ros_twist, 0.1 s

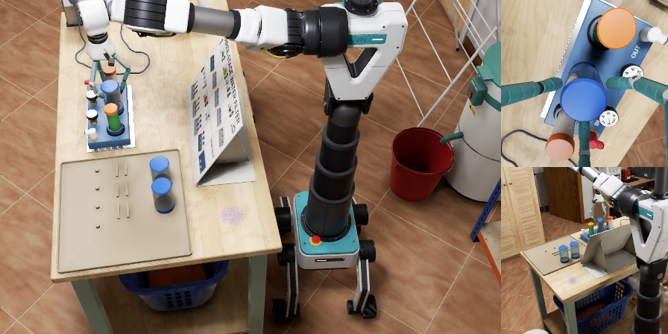R -143 -748 1002, 0 0 -100, 0 -100 0, 64, tips 0 -38 199, 33 19 199, -33 19 200. Base. Camera 1321 -378 2414, -62 4 -78, 5 100 1

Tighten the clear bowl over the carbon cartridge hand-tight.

twist: {linear: {x: 0.000, y: 0.000, z: 0.000}, angular: {x: -0.01, y: -0.02, z: 2.18}}
gripper: {position: 0.065}
thumb: {thumb_x: 0.000, thumb_y: 0.000, thumb_z: 0.000}
index: {index_x: 0.000, index_y: 0.000, index_z: 0.000}
middle: {middle_x: 0.000, middle_y: 0.000, middle_z: 0.000}
cmd_vel: {linear: {x: 0.000, y: 0.000}, angular: {z: 0.00}}
